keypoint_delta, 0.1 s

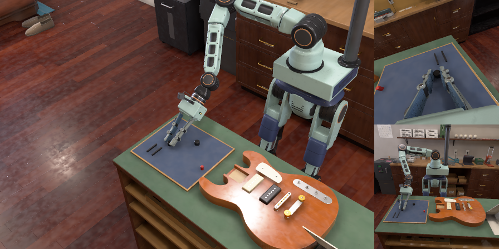R -146 1224 1265, -60 59 -54, -67 1 75, 21. Base. Camera 2097, -5 67 74, 100 7 0

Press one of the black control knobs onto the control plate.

R500500500494500507507499492 B500500500
